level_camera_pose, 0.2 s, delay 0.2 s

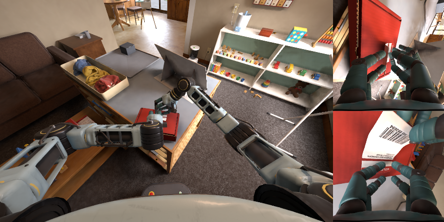R -44 503 384, -61 79 -8, -78 -62 -10, 12, tips 19 -14 131, 19 14 131, -19 14 131, -19 -14 131. L -51 462 298, -4 71 71, -4 -71 71, 11, tips 18 14 131, 19 -13 131, -19 -14 131, -19 14 131. Base. Head -3 53. Camera 1418, 0 80 60, 100 0 0
R489626346439579492422438490012t500500500i500500500m500500500r500500500 L487615324496571571496429571011t500500500i500500500m500500500r500500500 B500500500 E500500

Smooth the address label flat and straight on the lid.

R489628346 Lm500500499
